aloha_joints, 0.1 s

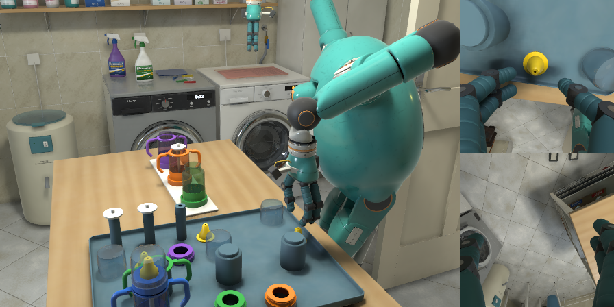R joints 0 136 38 107 138 -92 -51, 336 -284 338, 0 0 -100, 0 100 0, 126, tips 0 -75 146, 12 74 147, -12 74 147. L joints 75 135 -93 121 -74 61 -63, 207 557 80, -1 0 -100, 50 -87 -1, 49, tips 0 34 145, 12 -33 147, -12 -32 146. Torso joints 468. Base. Camera 300 1451 580, 7 -93 -37, -100 -7 0
[1.307, 2.355, -1.622, 2.104, -1.288, 1.060, -1.100, 0.39, 0.000, 0.034, 0.145, 0.012, -0.033, 0.147, -0.012, -0.032, 0.146, -0.003, 2.370, 0.667, 1.866, 2.411, -1.609, -0.892, 1.00, 0.000, -0.075, 0.146, 0.012, 0.074, 0.147, -0.012, 0.074, 0.147, 0.468, 0.000, 0.000, 0.000]

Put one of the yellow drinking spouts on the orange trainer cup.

[1.305, 2.354, -1.623, 2.105, -1.289, 1.057, -1.095, 0.38, 0.000, 0.032, 0.145, 0.012, -0.031, 0.147, -0.012, -0.030, 0.146, -0.003, 2.370, 0.667, 1.866, 2.411, -1.609, -0.892, 1.00, 0.000, -0.075, 0.146, 0.012, 0.074, 0.147, -0.012, 0.074, 0.147, 0.468, 0.000, 0.000, 0.000]
